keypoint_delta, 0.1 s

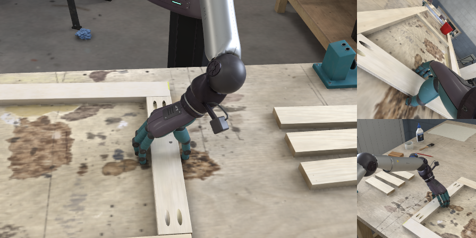R 7 650 601, 0 100 1, -99 0 -13, 79, tips 15 -1 125, 21 93 126, 4 92 125, -12 92 122, -27 90 109. Camera 1545, 4 67 74, 100 -6 0

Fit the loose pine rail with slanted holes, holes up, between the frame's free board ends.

R501493500515499503485500499t500492500i499508500m500515500r500509500l499511495
